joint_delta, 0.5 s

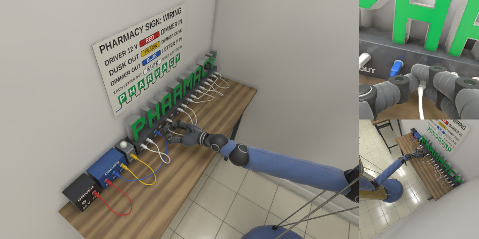R joints -4 -6 -18 99 18 -20 73, 821 -32 875, 96 4 -27, 8 -99 13, 0, tips 0 -10 174, 15 -1 175, -15 14 178. Torso joints 880. Base. Camera 427 470 1608, 38 -58 -72, -83 -56 1

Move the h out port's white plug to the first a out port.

R496502503536500470492500t500523487i500487492m500477489 B500500500
